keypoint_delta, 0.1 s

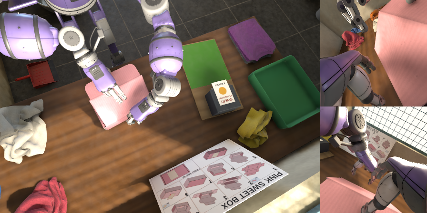R -111 640 246, 23 97 -5, 50 -16 -85, 80, tips 15 0 125, 24 94 125, 6 94 125, -10 40 66. L -19 743 170, 4 100 -6, 84 0 54, 70, tips 15 -4 124, 24 -89 125, 6 -89 126, -10 -40 66. Base. Camera 843, 8 96 27, 100 -8 0

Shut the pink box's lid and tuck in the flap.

R494522510495500507500502499t500500500i500499500m500500500r500500500 L490514496504500501496500496t500500500i500500500m500500500r500499499 B500500500
